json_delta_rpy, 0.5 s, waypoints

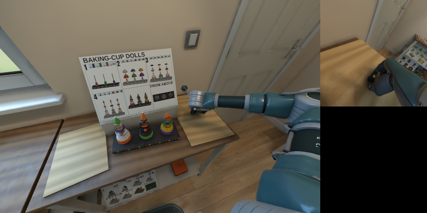R 541 -354 787, 23 8 -97, 31 -95 0, 10, tips 15 29 124, 16 64 126, 7 44 66, -10 41 59, -21 40 54. Base. Head -14 43. Camera 133 -25 1281, 71 -18 -69, -25 -97 0

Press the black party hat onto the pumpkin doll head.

{"arm": {"position": {"x": -7.3, "y": 4.1, "z": 63.9}, "rotation": {"roll": 0.1, "pitch": 0.1, "yaw": 0.0}, "grip": 0.00, "thumb": {"thumb_x": 0.9, "thumb_y": 5.3, "thumb_z": -1.2}, "index": {"index_x": 0.7, "index_y": -5.4, "index_z": -1.3}, "middle": {"middle_x": -0.1, "middle_y": -0.1, "middle_z": -0.3}, "ring": {"ring_x": -0.1, "ring_y": 0.2, "ring_z": -0.4}, "little": {"little_x": 0.9, "little_y": -1.3, "little_z": 1.1}}}
